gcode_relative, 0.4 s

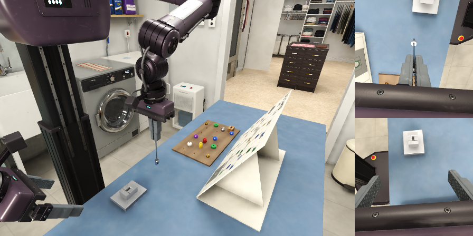R 326 -224 161, 0 67 -74, 100 0 0, 110. L 351 59 178, -1 0 -100, -100 0 1, 3. Base. Camera 704 -319 510, -52 72 -47, 81 58 0

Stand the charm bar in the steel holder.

T1 G91 G1 X0.1 Y-0.5 Z-0.1
T2 G91 G1 X-16.1 Y-79.2 Z-4.7 A0.0 B0.0 C0.0 S3.4
